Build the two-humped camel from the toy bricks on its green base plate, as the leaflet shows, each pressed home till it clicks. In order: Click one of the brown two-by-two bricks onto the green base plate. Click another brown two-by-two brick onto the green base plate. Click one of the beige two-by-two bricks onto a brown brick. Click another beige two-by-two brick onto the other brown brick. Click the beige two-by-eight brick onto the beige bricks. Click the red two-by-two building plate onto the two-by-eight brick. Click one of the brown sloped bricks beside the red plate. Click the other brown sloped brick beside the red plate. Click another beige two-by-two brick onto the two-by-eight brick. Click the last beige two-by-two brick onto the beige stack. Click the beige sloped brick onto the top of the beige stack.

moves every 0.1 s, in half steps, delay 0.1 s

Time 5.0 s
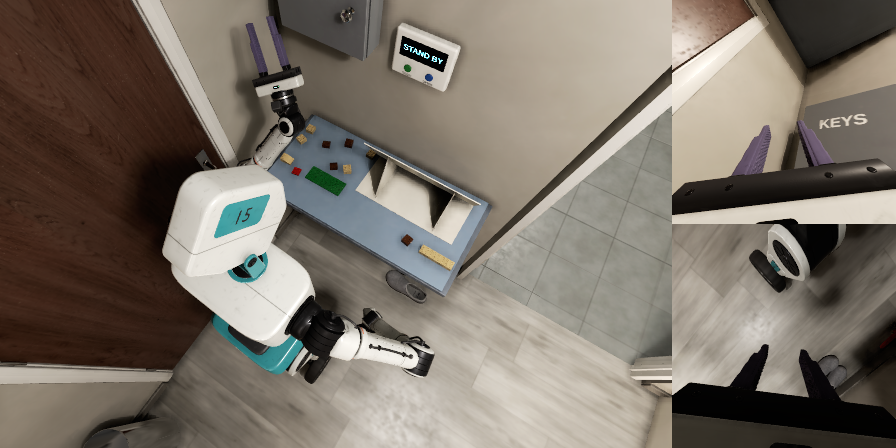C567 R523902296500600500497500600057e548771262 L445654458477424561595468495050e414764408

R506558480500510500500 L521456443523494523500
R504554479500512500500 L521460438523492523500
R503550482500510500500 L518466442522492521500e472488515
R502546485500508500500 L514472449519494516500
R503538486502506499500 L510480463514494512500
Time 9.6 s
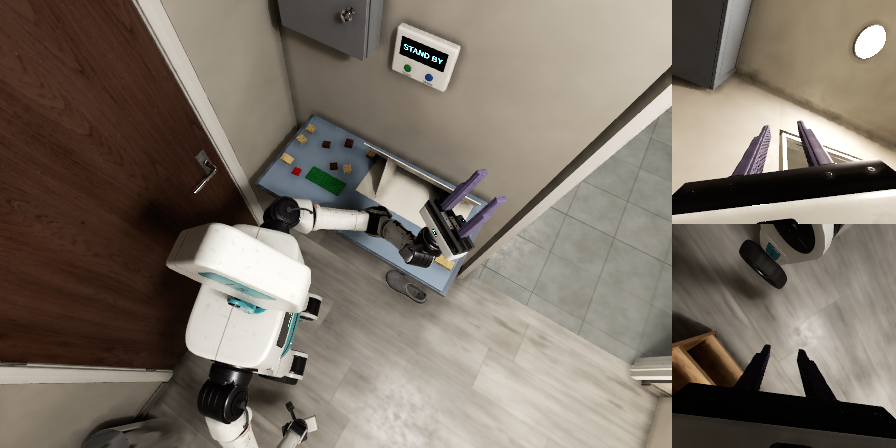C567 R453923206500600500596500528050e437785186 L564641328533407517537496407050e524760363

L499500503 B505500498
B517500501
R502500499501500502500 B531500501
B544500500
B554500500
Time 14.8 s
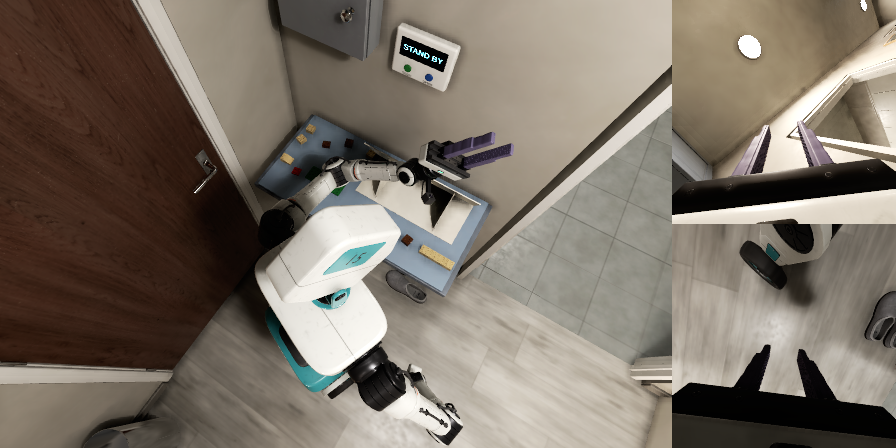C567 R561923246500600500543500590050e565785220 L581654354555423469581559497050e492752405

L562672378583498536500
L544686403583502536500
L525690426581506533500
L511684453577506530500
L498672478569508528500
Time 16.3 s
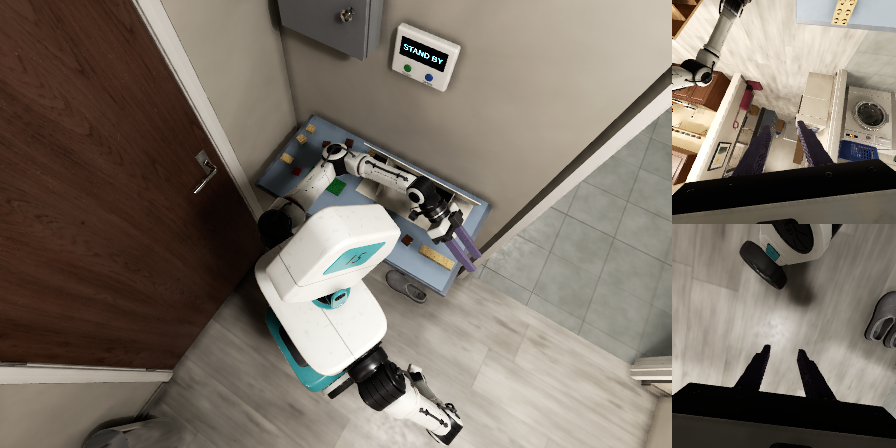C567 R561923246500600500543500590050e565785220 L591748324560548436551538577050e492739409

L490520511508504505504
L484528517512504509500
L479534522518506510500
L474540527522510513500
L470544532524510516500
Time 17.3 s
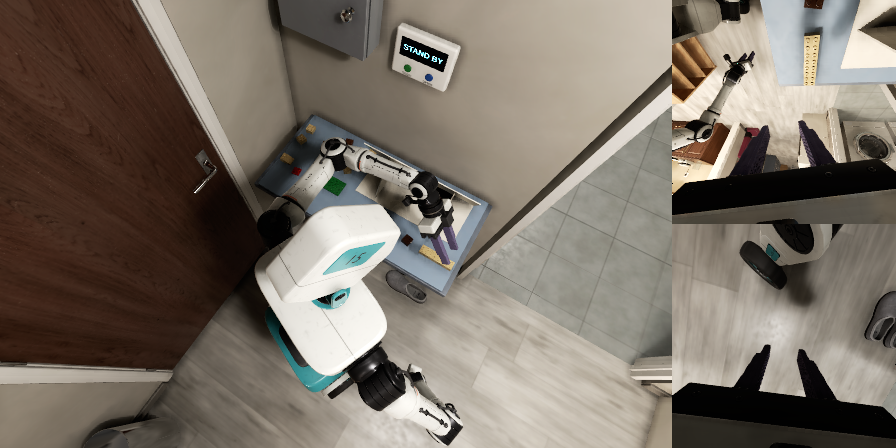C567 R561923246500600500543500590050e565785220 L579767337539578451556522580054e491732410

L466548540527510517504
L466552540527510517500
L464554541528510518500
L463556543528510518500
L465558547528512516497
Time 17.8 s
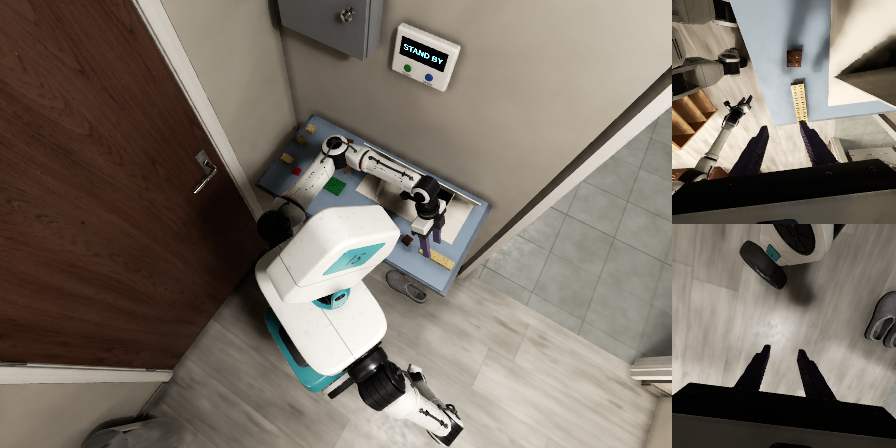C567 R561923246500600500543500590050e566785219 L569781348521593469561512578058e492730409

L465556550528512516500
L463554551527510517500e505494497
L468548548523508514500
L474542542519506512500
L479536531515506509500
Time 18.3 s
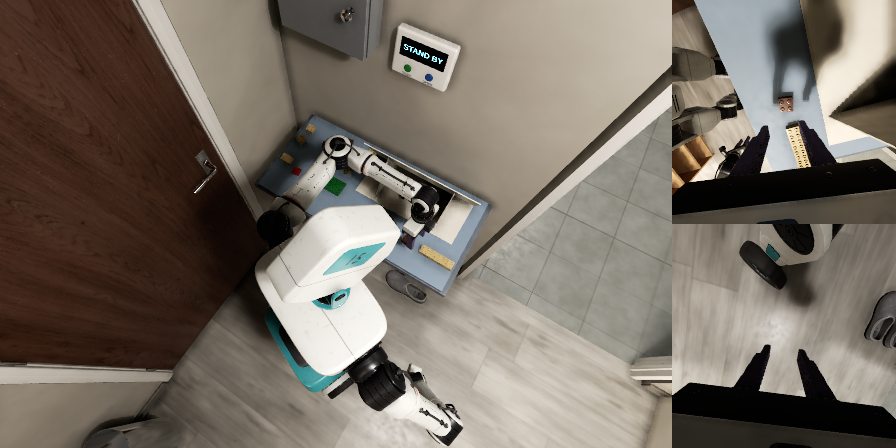C567 R561923246500600500543500590050e565785220 L559795361505600492568503573055e493729409

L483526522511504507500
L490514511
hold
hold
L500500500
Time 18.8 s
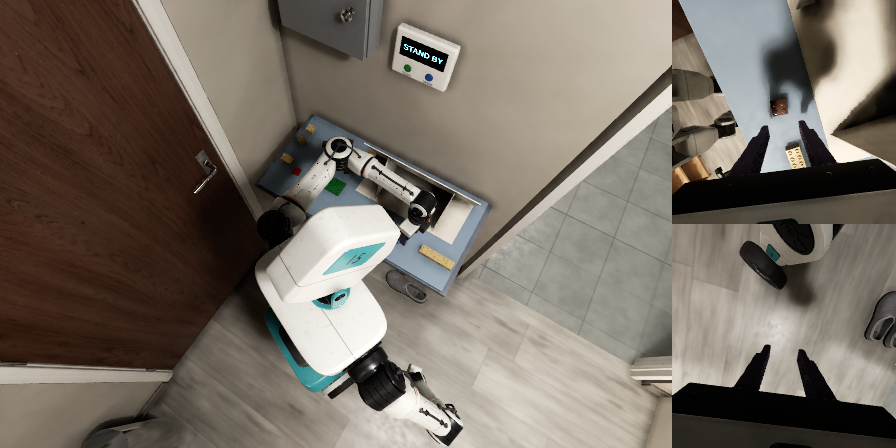C567 R561923246500600500543500590050e565785219 L556801367499600500570500572055e494730408

hold
hold
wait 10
L494502506
L487502510
L481504514
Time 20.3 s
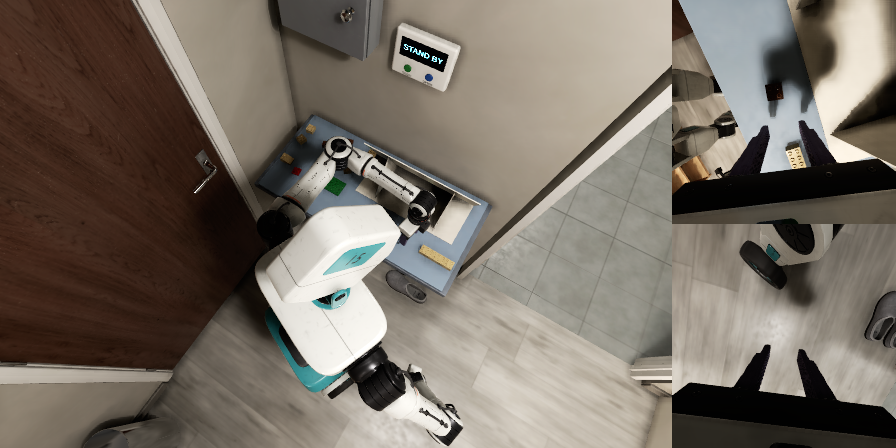C567 R561923246500600500543500590050e565785219 L555802367499600500570500572055e493731409

L475506517500500500503
L470508520
L467510523500500500497
L468512524
L470514523500500500492
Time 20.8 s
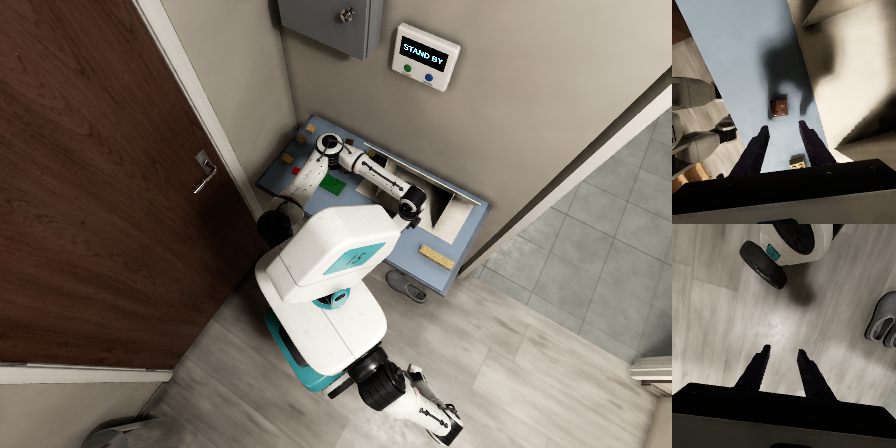C567 R561923246500600500543500590050e565785219 L548803372500600500570500572058e485732413

L476518519
L484522512e485500507
L490520506
L493516504
L495510503
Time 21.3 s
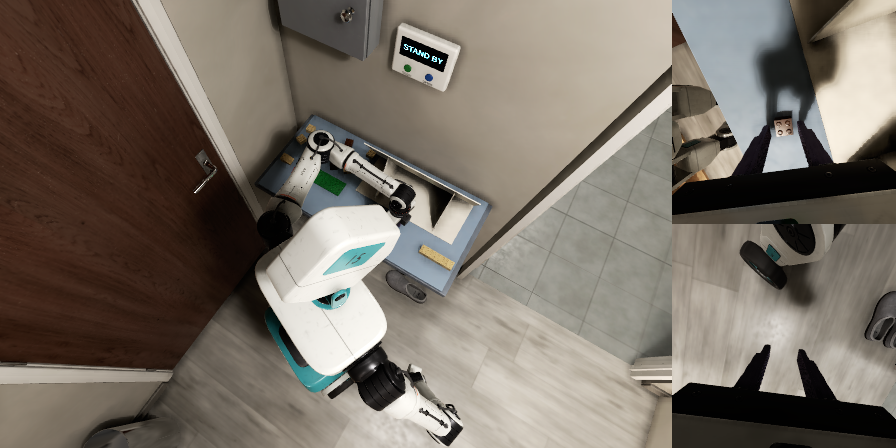C567 R561923245500600500543500590050e566785219 L542808376500600500570500572050e479733416

L499504503500500500503
hold
hold
L500500500501500502496
hold
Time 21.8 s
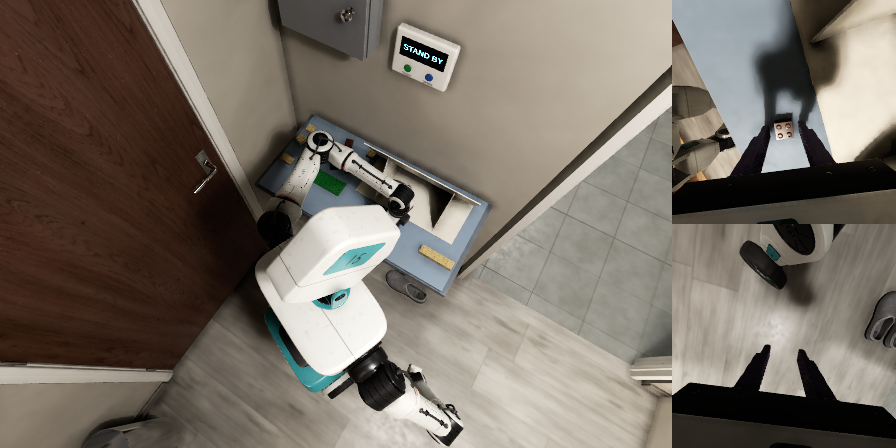C567 R561923245500600500543500590050e566785219 L542810377500600500570500572053e479733417

hold
L499500498500500500460
L499500498499500498460
L500500500500500500469
hold
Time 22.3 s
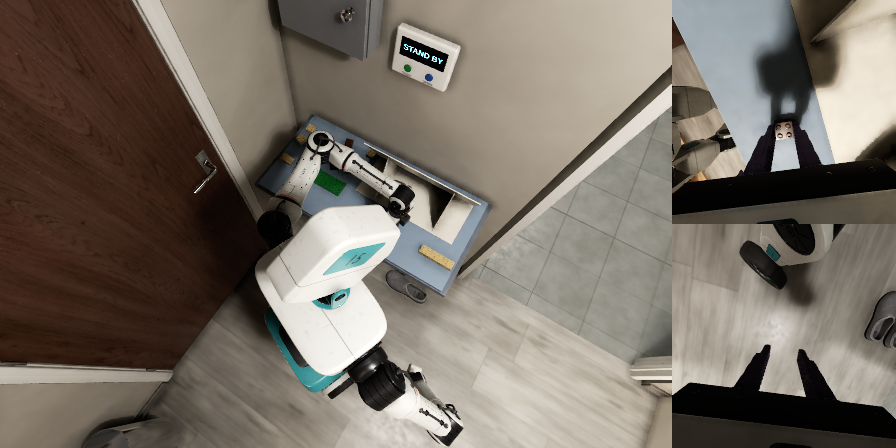C567 R561923246500600500543500590050e566785219 L542810377500600500570500572031e479733416

hold
hold
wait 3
L498486501
L493474504
L486468511
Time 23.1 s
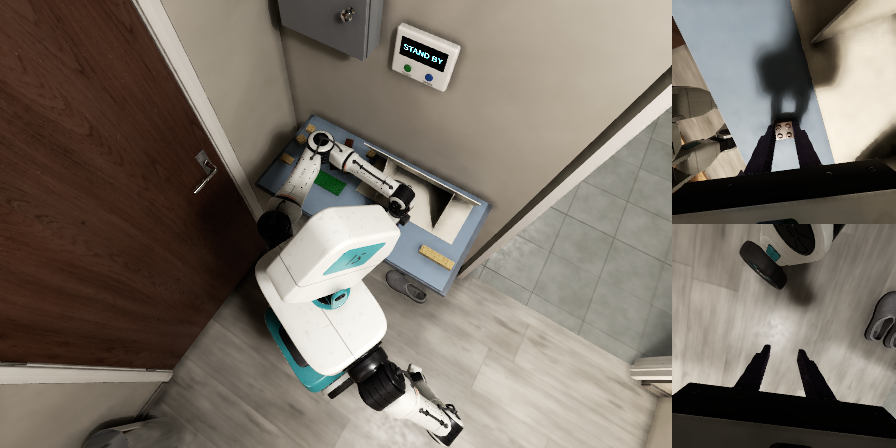C567 R561923246500600500543500590050e566785219 L542809377499600500570500572031e479733416

L476470519
L461474528498498501500
L447480539498494501500
L438486545500494500500
L433490548500494500500
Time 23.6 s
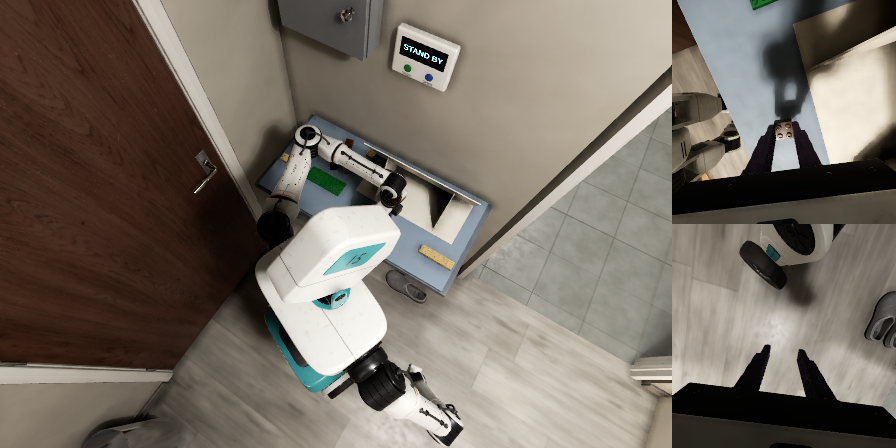C567 R561923246500600500543500590050e566785219 L533801383500600500568501573031e468730420

L432490551501494502500
L431492552501494502500e413490504
L431492552501494502500
L431490549498494501500
L432494551498494501500
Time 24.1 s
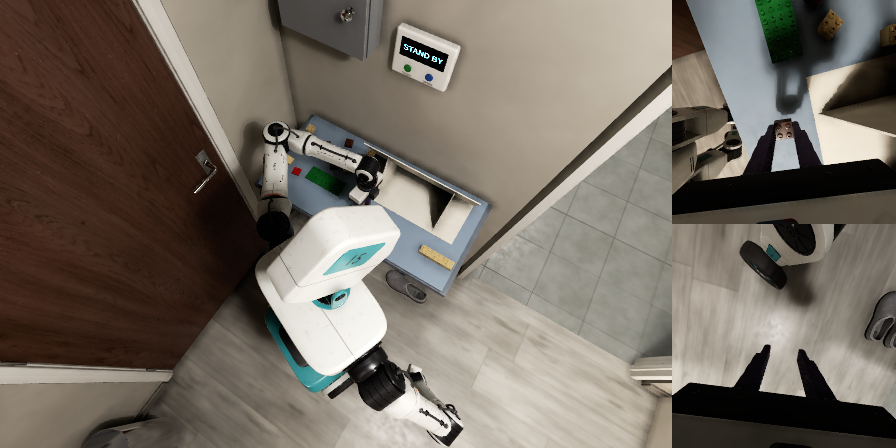C567 R561923245500600500543500590050e566785219 L514798397500600500564500577031e443728422

L435498554501494502500
L439502558501492502500
L444508562501492502500
L451512565501492502500
L456512562500492500500
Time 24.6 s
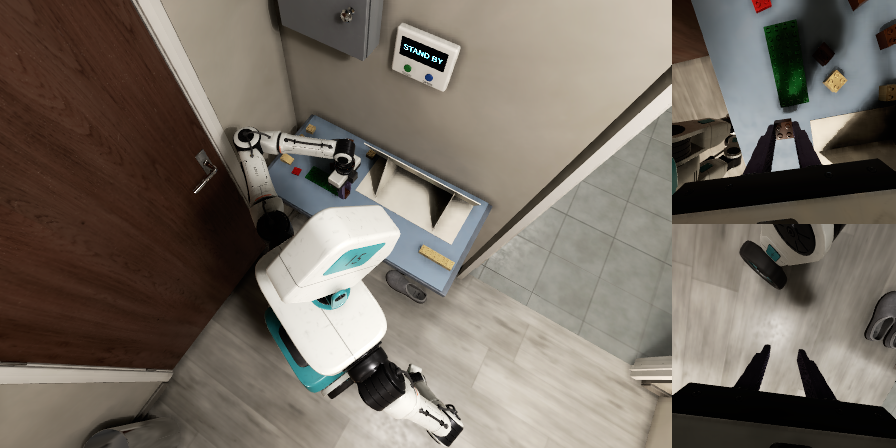C567 R561923245500600500543500590050e566785219 L497798412500600499559501581031e422729417

L462514553500494500500
L469518545503496501500
L479520534503498501500
L487520524
L494512513
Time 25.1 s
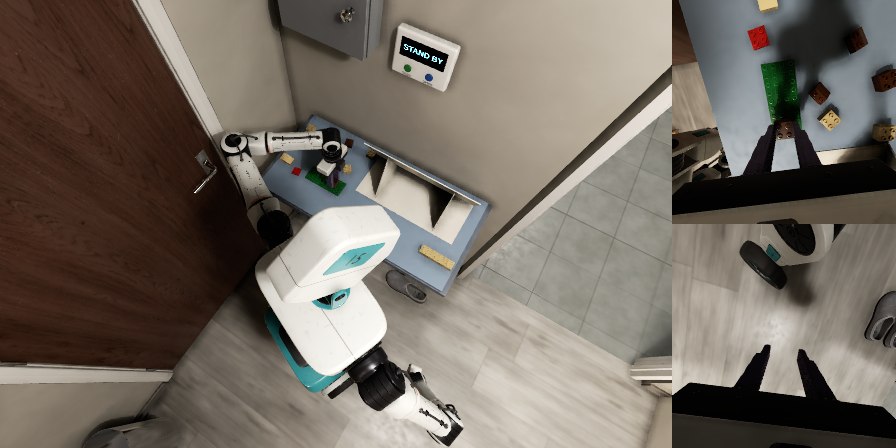C567 R561923246500600500543500590050e566785219 L487803426499600500555501584031e413730414

hold
L500500500
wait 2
L500502500
L500504500
L500508500500498500500
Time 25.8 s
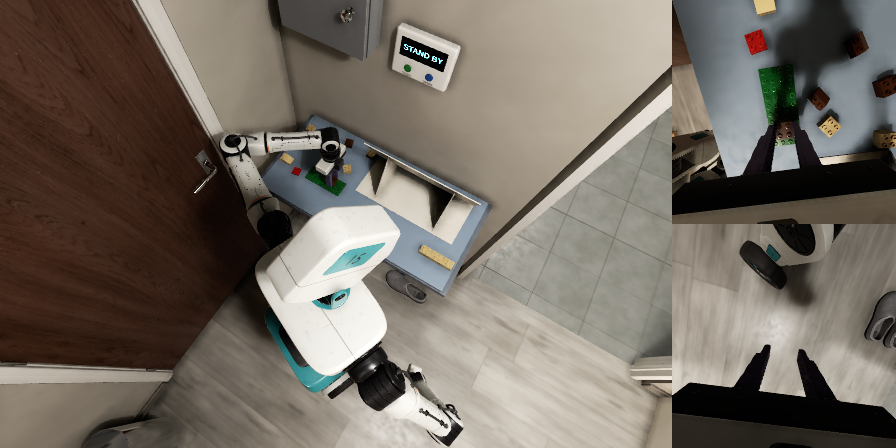C567 R561923246500600500543500590050e566785219 L486805427499600500555500584031e413730413

L500510500
L498508501
L498504501
hold
hold
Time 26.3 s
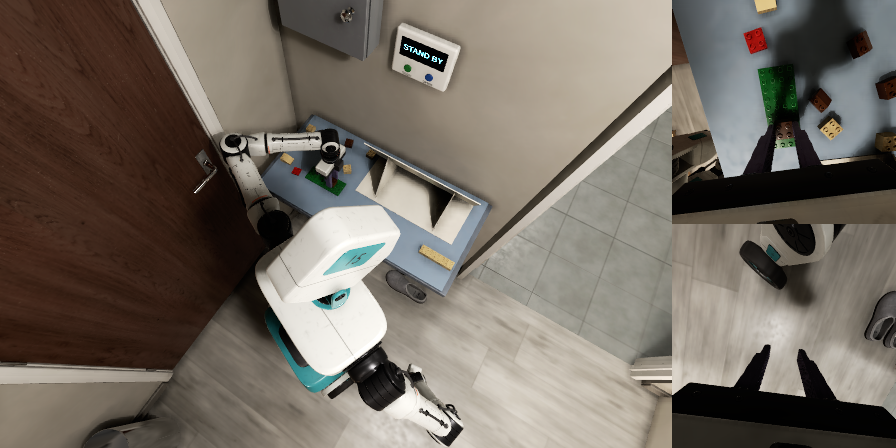C567 R561923246500600500543500590050e566785219 L486806428499600500554500584031e413731413

L500502500
L500506500
L500508500
L500508500
L500510500
hold
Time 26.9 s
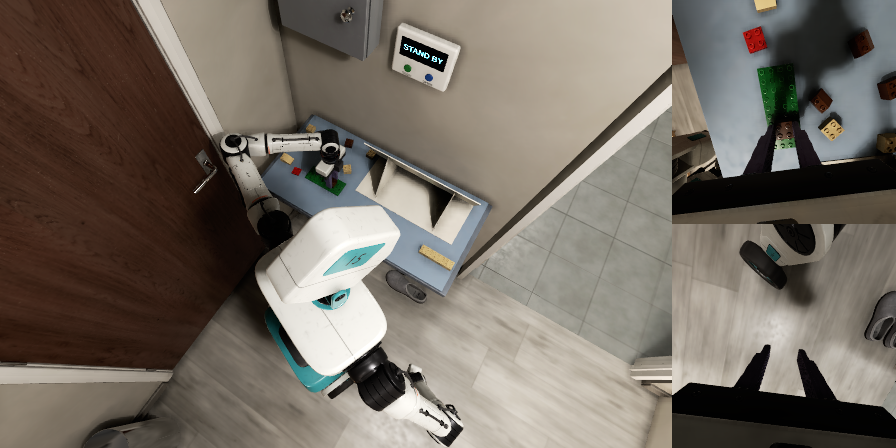C567 R561923245500600500543500590050e566785219 L486807428499600500554500584031e413731413

L500510500
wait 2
L500512500
L500514500
L500514500
L498514501
hold
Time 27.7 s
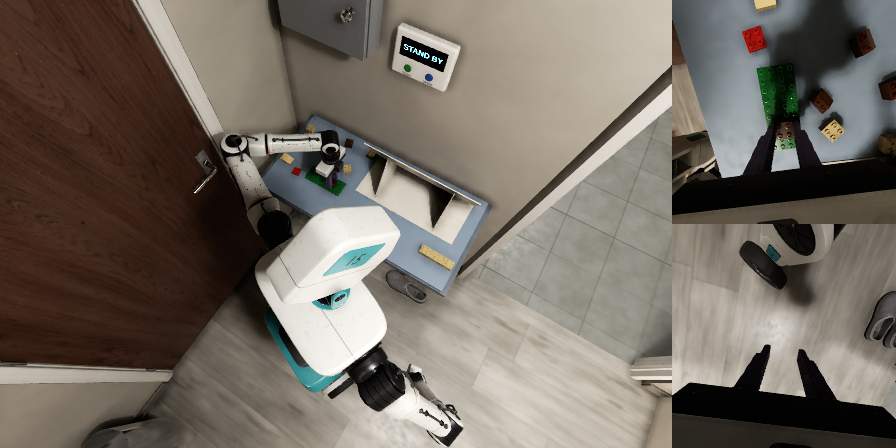C567 R561923246500600500543500590050e566785219 L486808428499600500554500584031e413731413

hold
hold
L498510501
L498506501
L498500501
L498496501
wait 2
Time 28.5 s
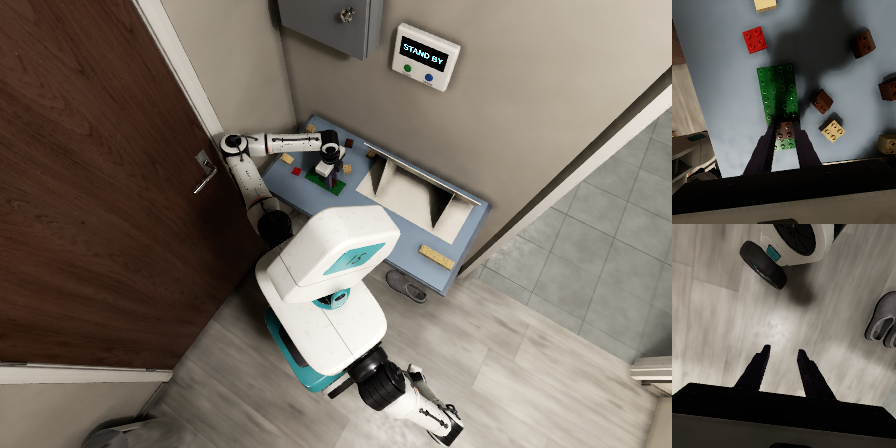C567 R561923246500600500543500590050e566785219 L486808428499600500554500584031e413731413

hold
L502502499
L502504499
L500504500
L500502500500500500514
hold
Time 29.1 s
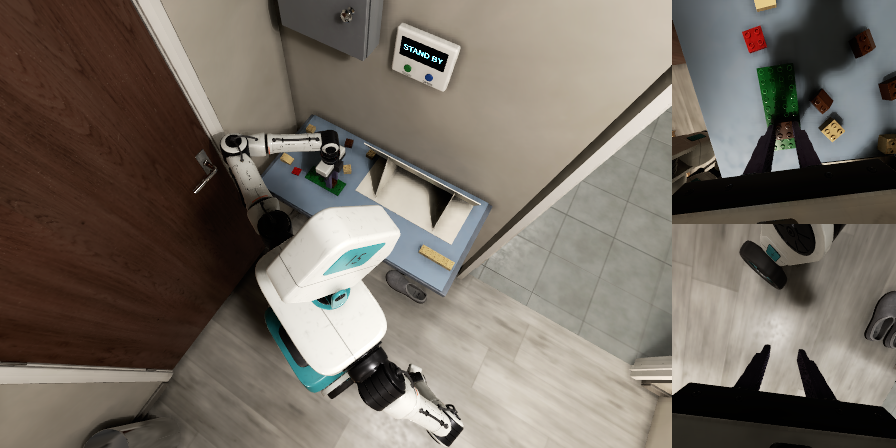C567 R561923246500600500543500590050e566785219 L486808428499600500554500584031e413731413

hold
hold
hold
hold
L500498500
L500490500
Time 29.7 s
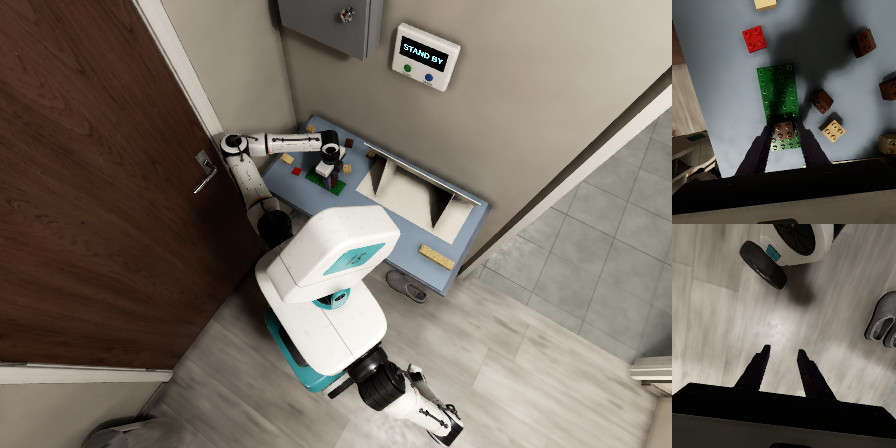C567 R561923246500600500543500590050e566785219 L486808428499600500554500584045e413731413

L500482500
L500472500
L500468500
L500480500
L500494500
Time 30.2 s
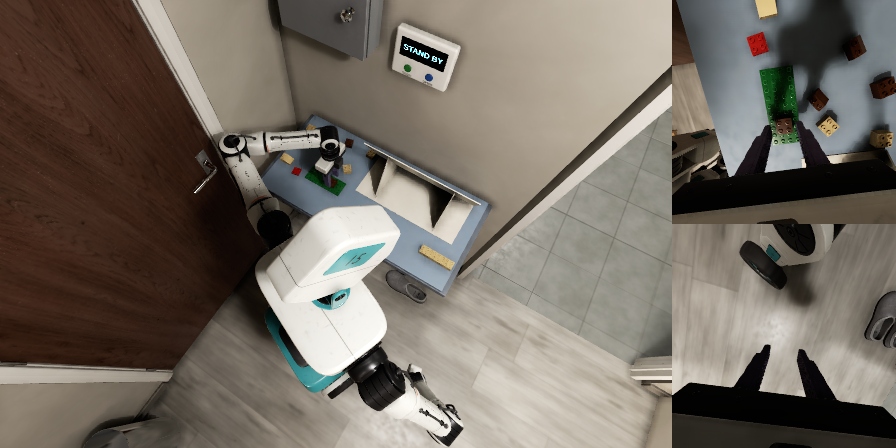C567 R561923246500600500543500590050e566785219 L486802428500600500554500584045e412730413

hold
hold
L500498504500496500500
L501496509500490500500
L504496514499484498500
L503494517499480498504
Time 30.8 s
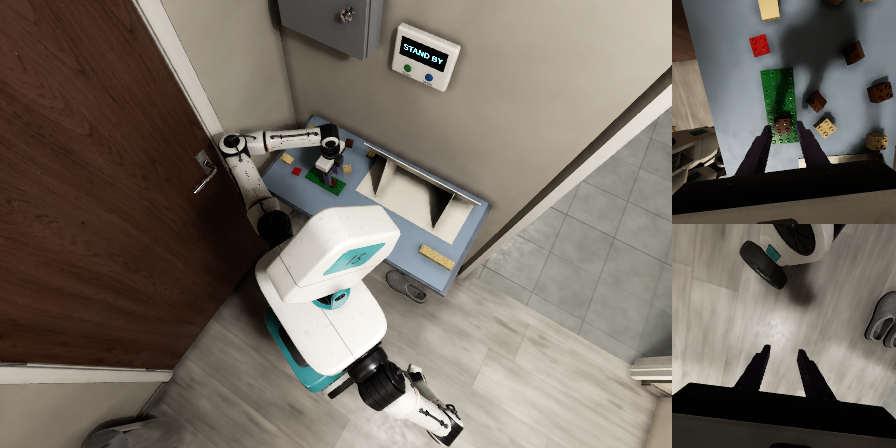C567 R561923246500600500543500590050e566785219 L486801429500600500549500587045e413730413

L504494521499474498500
L506492525499470498500e507492503
L507492526499468498500
L505492527501468497503
L504492526501468497500
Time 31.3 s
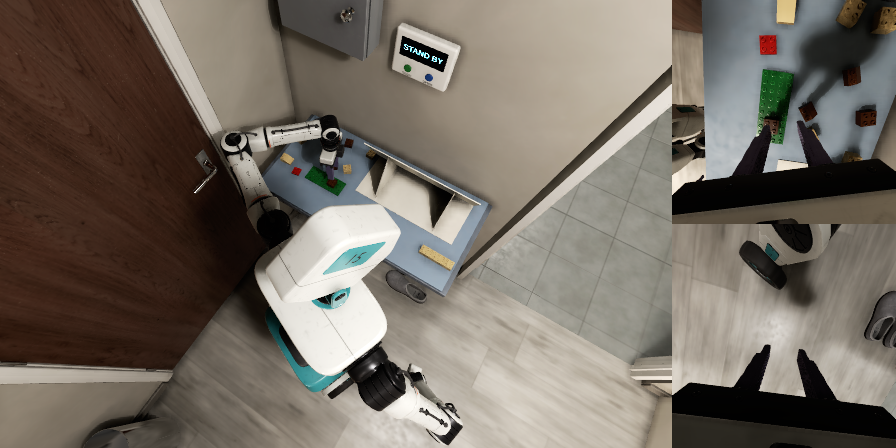C567 R561923246500600500543500590050e565785220 L487799435502600499525501597049e414729414

L505490527501468497500
L508492528500468500500
L510496529500468500500
L512500528501468497500
L512502528502468496500
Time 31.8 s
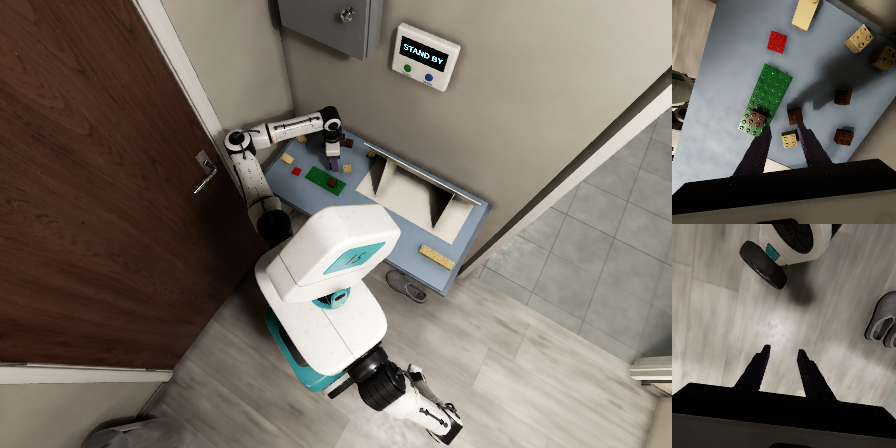C567 R561923246500600500543500590050e565785220 L489797443503600500494501600048e417729415

L513502529502468499500
L514502531502468499500
L513502532502468499500
Re502500499 L512502530503468498504e516494507
L513504529503468498500
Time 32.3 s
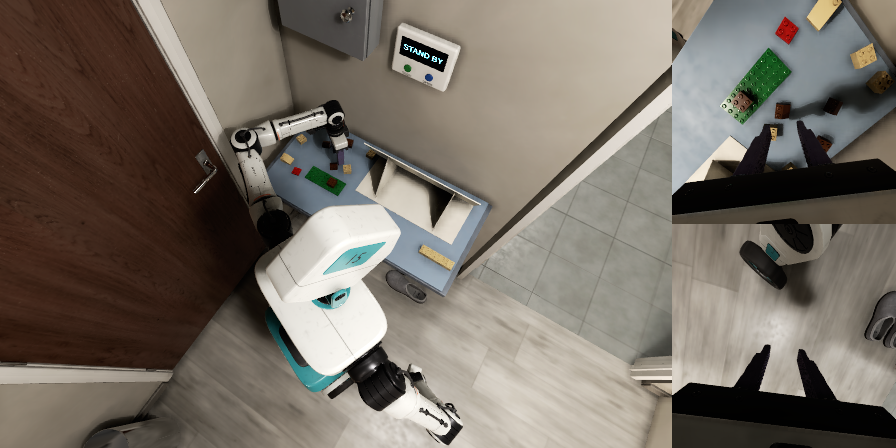C567 R561923246500600500543500590050e565785220 L493798451505600502464500593048e421730417

L513504529501468497500
L512504530501468497500
L513504532502468499497
L512504530502468499500
L513504529502468499500
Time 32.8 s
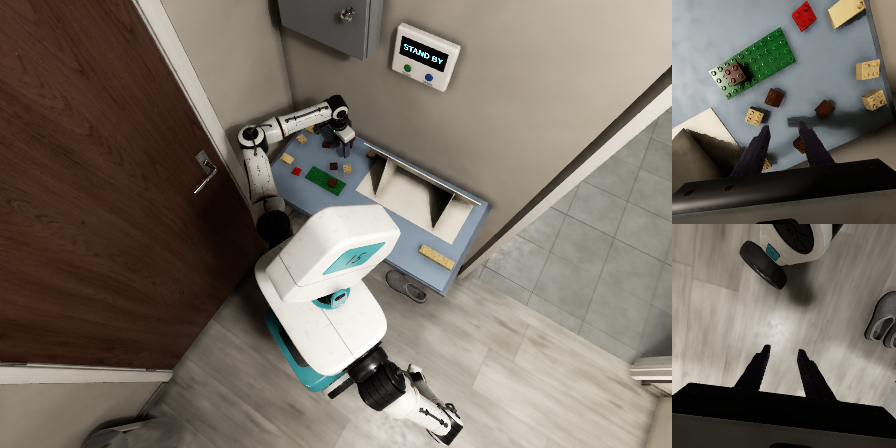C567 R561923246500600500543500590050e565785220 L496799459505600505437500577052e427729419

L512504530503468498500
L512504528502468496500
L512504528501468497500
L512504528502468499500
L512506528502468499500
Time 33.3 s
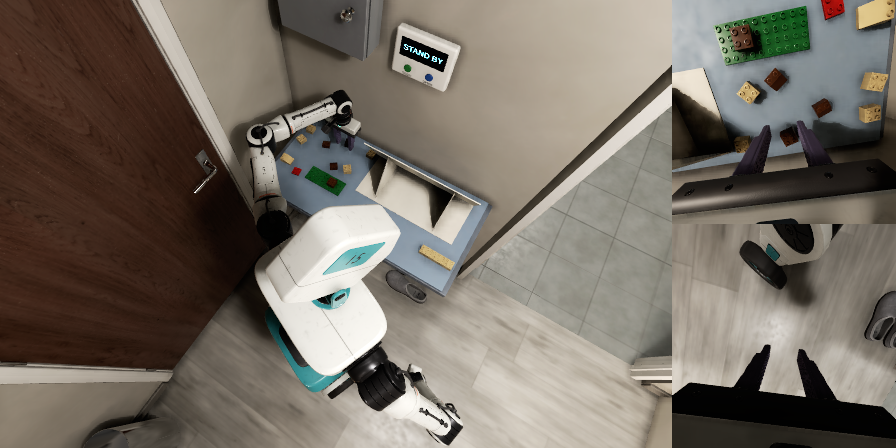C567 R561923246500600500543500590050e565785220 L499800467505600507416500554049e433730421

L514508527502470499504
L512508523502472499500
L510508520502476499500
L509508515502484499500e518496503
L507508512500490500503
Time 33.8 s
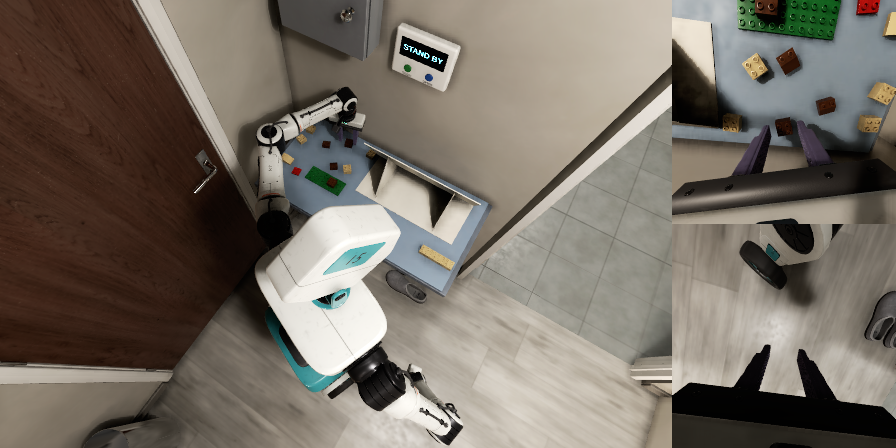C567 R561923246500600500543500590050e565785220 L503803473504599509405501531053e440731422

L505504509500494500497
hold
L500500500
hold
hold
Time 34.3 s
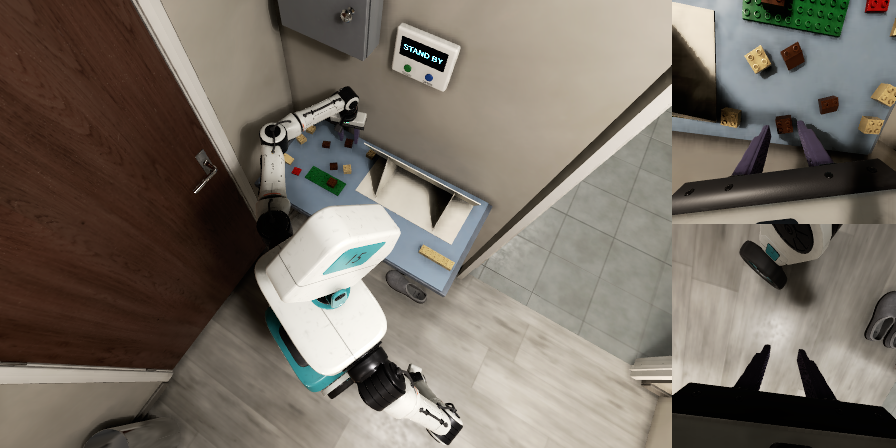C567 R561923246500600500543500590050e565785220 L503803475503600509404501527050e443730422

hold
L498506501
L498512501500500500497
L499520503500500500507
L499524503
L500522500
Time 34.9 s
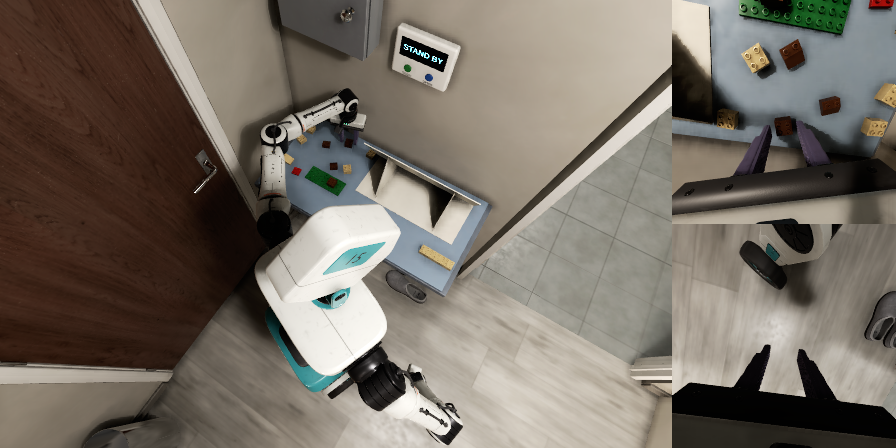C567 R561923246500600500543500590050e565785220 L503807475503600509404501527047e443731422

L500516500500502500500
hold
hold
L502500499500500500460
L500500500500500500460
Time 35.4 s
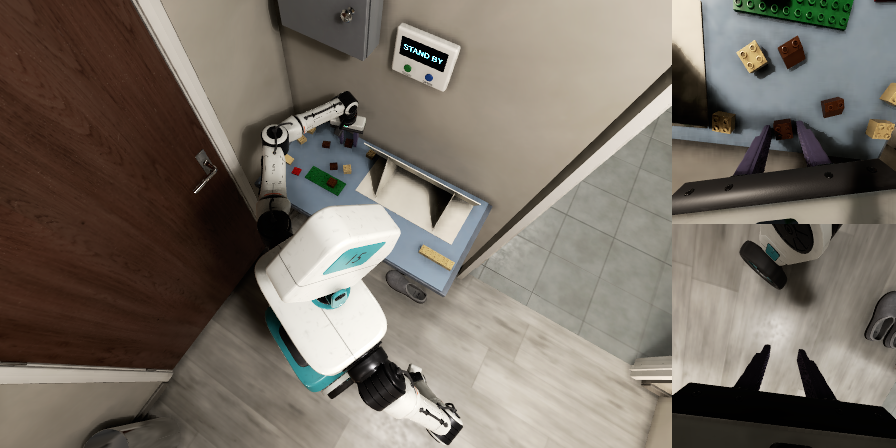C567 R561923246500600500543500590050e565785220 L503809475503600509404501528047e443732422

L500500500500500500460
hold
L500500500500500500460
L500500500500500500490
L500500500500500500490
L500500500500500500490
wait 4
L498486497500502500500
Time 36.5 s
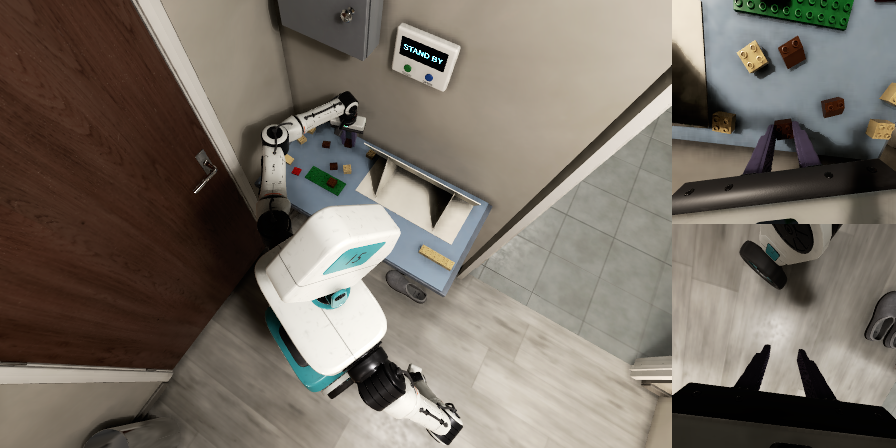C567 R561923246500600500543500590050e565785220 L503809475503600509404501528031e443732422

L495472491500506500500
L491464489500508500500
L488466488500512500500
L486474485500522500500
L482482483500528500500
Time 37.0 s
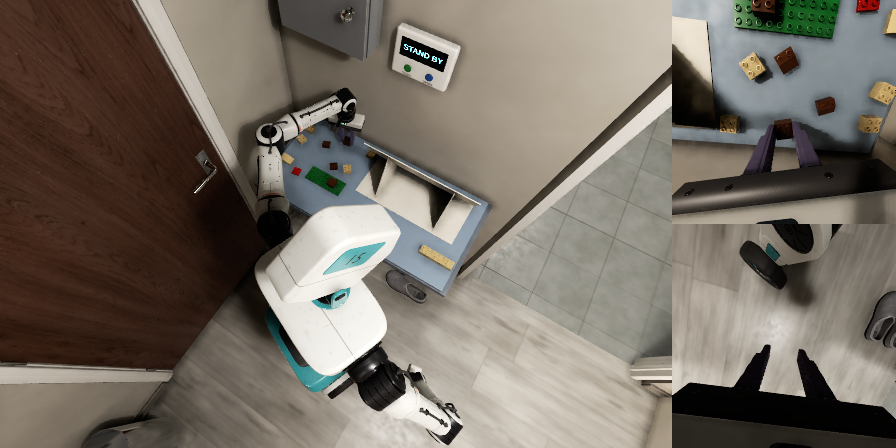C567 R561923246500600500543500590050e565785220 L501803473504599510406501534031e439730422

L480490479500530500500
L479496478498532501500
L479498480498532501500
L479498480500532500500
L479498480500532500500
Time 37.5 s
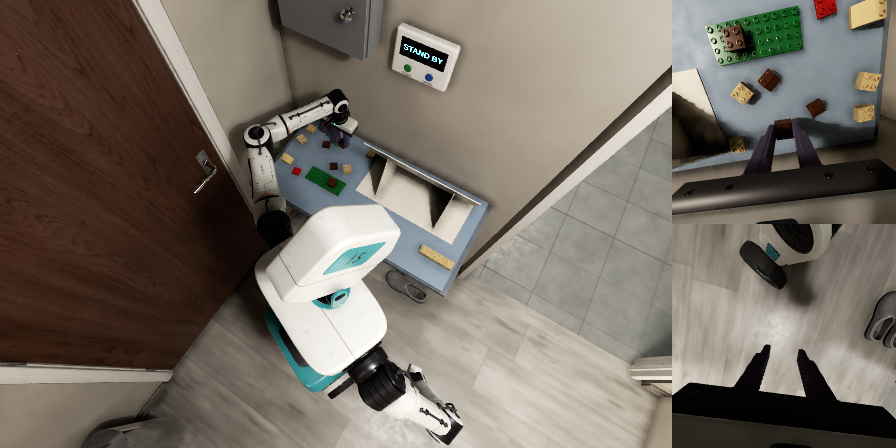C567 R561923246500600500543500590050e565785220 L496800468506599508420500560031e430730420

L479498480498532501500
L480498482498530501500
L480498482500530500500
L479498480500532500500
L478498479498532501500
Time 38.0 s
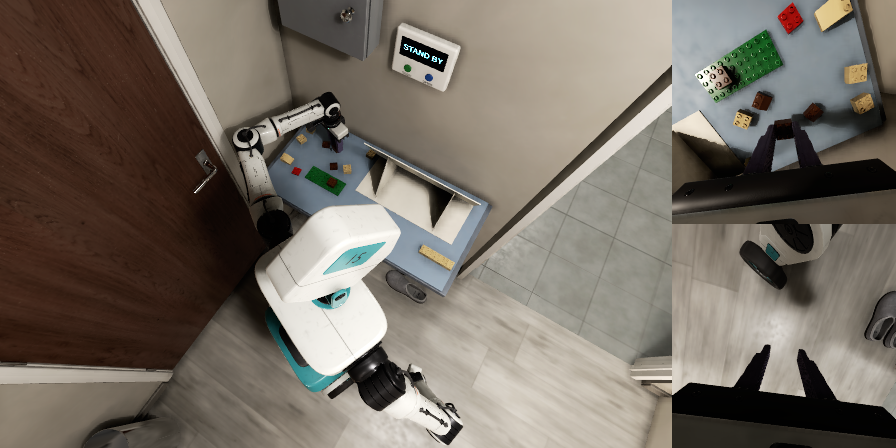C567 R561923246500600500543500590050e565785220 L490799462508599506441500581031e422730417

L479496480498530501500
L480496482500532500500
L479498480500532500500
L479500480497530499500
L481498481497532499500
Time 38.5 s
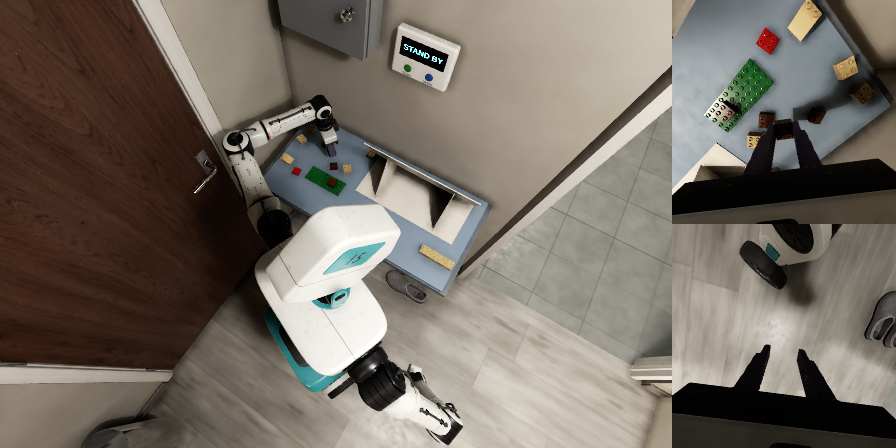C567 R561923246500600500543500590050e565785220 L484798457510599503469500595031e415729414

L479498480500532500500
L478498479500532500500
L479498480500530500500
L479500480500530500500
L480502479500532500500
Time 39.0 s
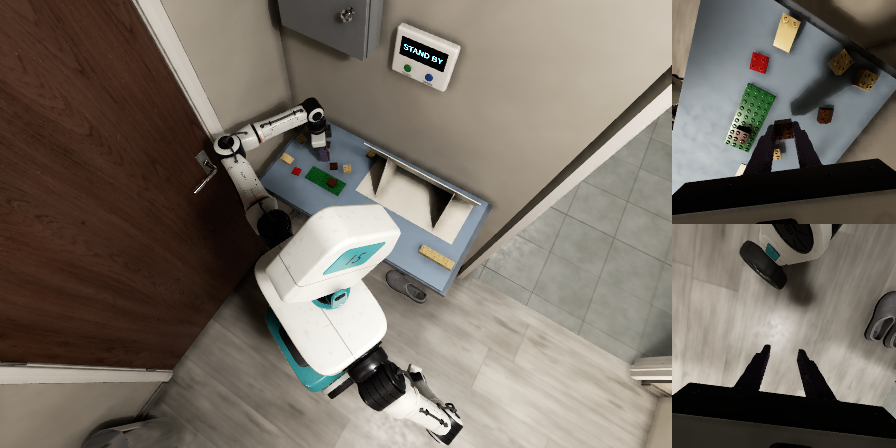C567 R561923246500600500543500590050e565785220 L479798452510599500498501600031e409729411

L482504478500532500500
L484506477498532501500
L481508476498532501500e483506487
L480508475500530500500
L481508476500530500500
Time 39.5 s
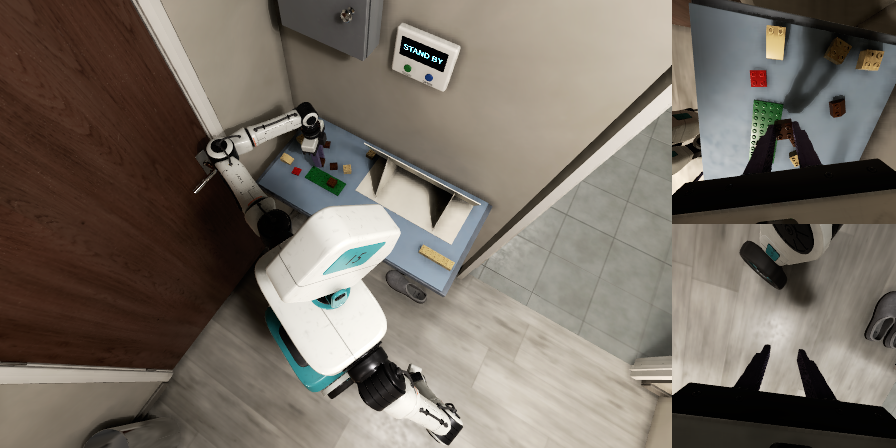C567 R561923246500600500543500590050e565785220 L474799446510599496529501596031e404729408

L484510477500530500500
L486514481500526500500
L488516484500520500500
L490520487
L494522490
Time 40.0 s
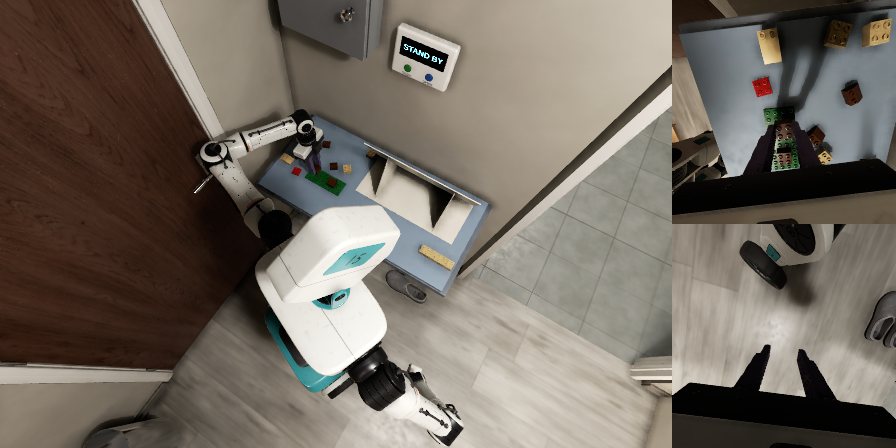C567 R561923246500600500543500590050e566785219 L469802440509599494552500585031e400729404

L497514495500500500500
hold
hold
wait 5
L503502501500502500500
L504504502
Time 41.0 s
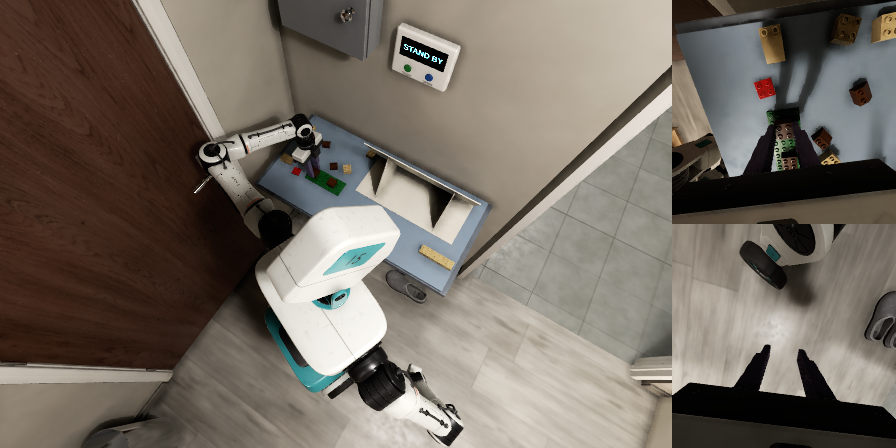C567 R561923246500600500543500590050e566785219 L468805438508599494553501585031e399728404

hold
L500504500
L499504498
L499506498
L500506500
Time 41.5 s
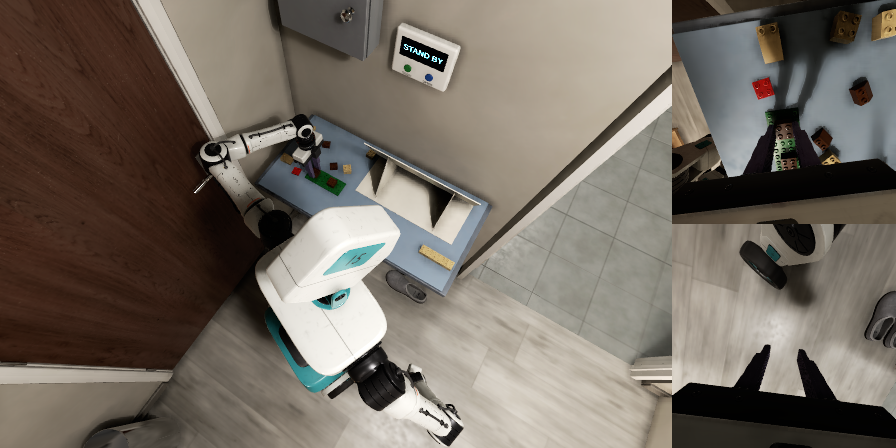C567 R561923246500600500543500590050e566785219 L469807439508599494554501584031e399729404

L500506500
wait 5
L498508501
L498510501
L500512500
L500516500
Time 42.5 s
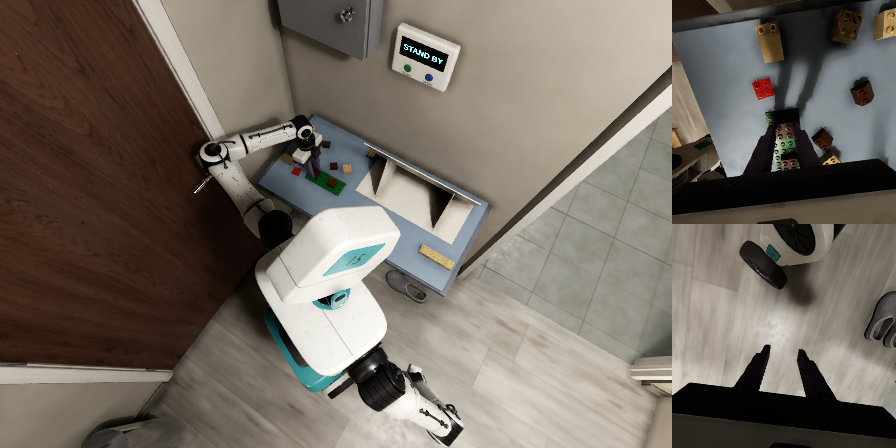C567 R561923245500600500543500590050e566785219 L469807439509599494554500584031e399728404

hold
hold
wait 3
L500506500
L500502500
L500498500
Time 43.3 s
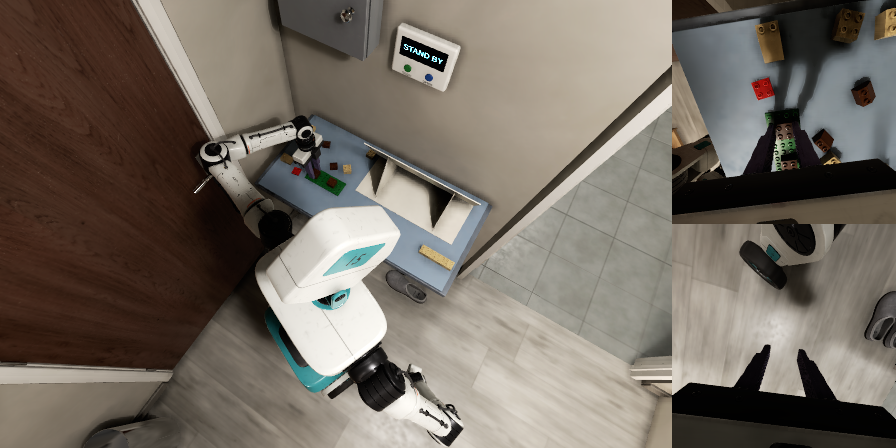C567 R561923246500600500543500590050e566785219 L469808439508599494554500584031e399728404

L500496500
hold
hold
L501498502
hold
hold
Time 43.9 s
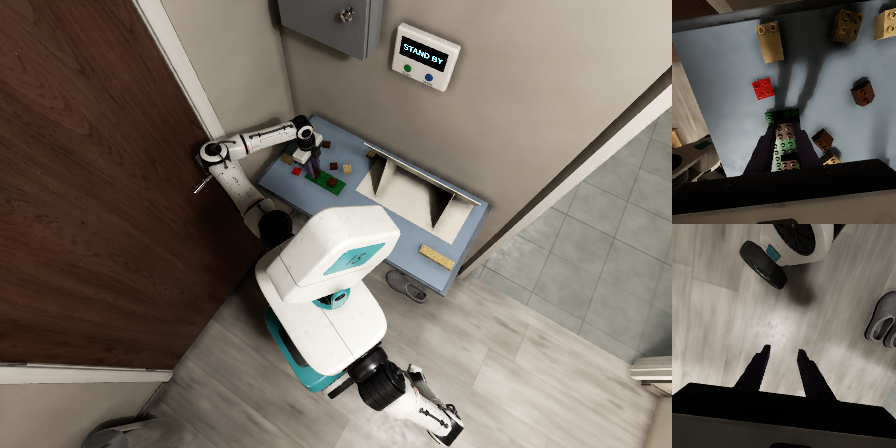C567 R561923246500600500543500590050e566785219 L469807439508599494554501584031e399728404

hold
L499502498
L499506498
hold
L500502500500500500514
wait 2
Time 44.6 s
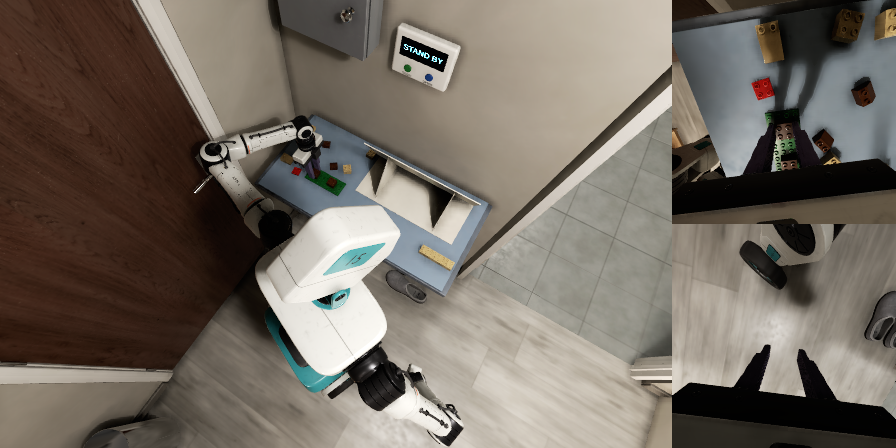C567 R561923246500600500543500590050e566785219 L469808439508599494554500584031e399728404

hold
hold
hold
L500498500
L500490500
L500480500
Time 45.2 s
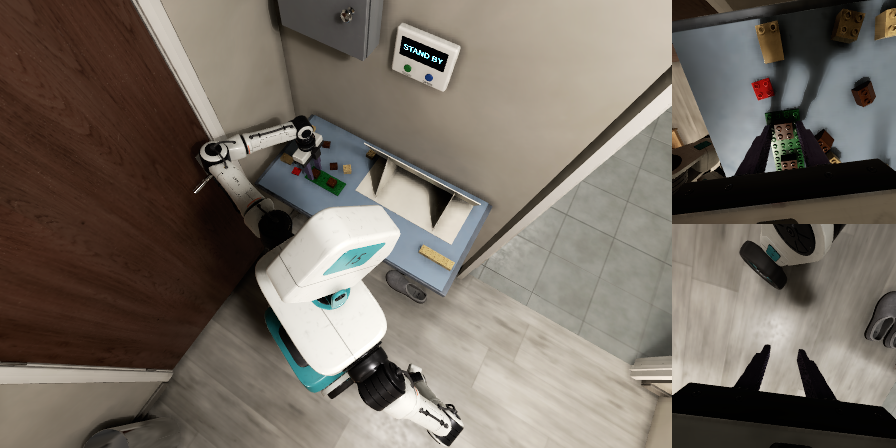C567 R561923246500600500543500590050e566785219 L469808439508599494554501584045e399728404

L500470500
L500466500
L500476500
hold
hold
